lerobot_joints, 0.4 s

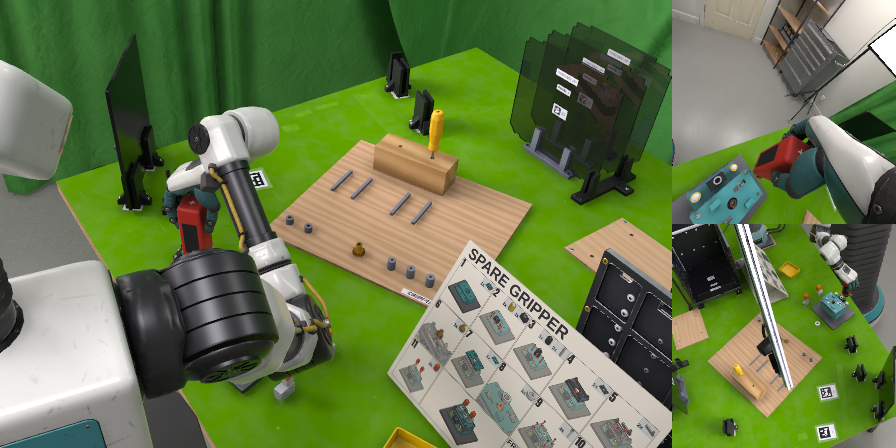R joints 26 23 104 51 -99 -31, 501 -265 276, -2 0 -100, 66 75 -1, 36, tips 13 22 124, 21 72 126, 4 74 126, -12 62 121, -28 67 109. Torso joints 457. Base. Camera -435 -99 1088, 69 -31 -66, -39 -92 3
{"j1.pos": 25.5, "j2.pos": 23.4, "j3.pos": 103.8, "j4.pos": 50.9, "j5.pos": -98.7, "j6.pos": -31.4, "grip.pos": 37, "thumb_x.pos": 13.3, "thumb_y.pos": 22.1, "thumb_z.pos": 124.0, "index_x.pos": 20.9, "index_y.pos": 72.1, "index_z.pos": 125.7, "middle_x.pos": 4.2, "middle_y.pos": 74.1, "middle_z.pos": 126.2, "ring_x.pos": -11.8, "ring_y.pos": 61.7, "ring_z.pos": 120.8, "little_x.pos": -27.7, "little_y.pos": 66.6, "little_z.pos": 109.1, "t1.pos": 457.4, "forward.pos": 0.0, "left.pos": 0.0, "turn_left.pos": 0.0}

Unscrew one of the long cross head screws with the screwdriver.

{"j1.pos": 25.3, "j2.pos": 23.5, "j3.pos": 103.6, "j4.pos": 50.9, "j5.pos": -98.4, "j6.pos": -31.6, "grip.pos": 22, "thumb_x.pos": 19.0, "thumb_y.pos": 61.2, "thumb_z.pos": 108.7, "index_x.pos": 20.1, "index_y.pos": 47.6, "index_z.pos": 117.7, "middle_x.pos": 4.4, "middle_y.pos": 59.2, "middle_z.pos": 121.3, "ring_x.pos": -11.6, "ring_y.pos": 62.1, "ring_z.pos": 120.9, "little_x.pos": -27.6, "little_y.pos": 67.0, "little_z.pos": 109.1, "t1.pos": 457.4, "forward.pos": -0.1, "left.pos": 0.0, "turn_left.pos": 0.0}
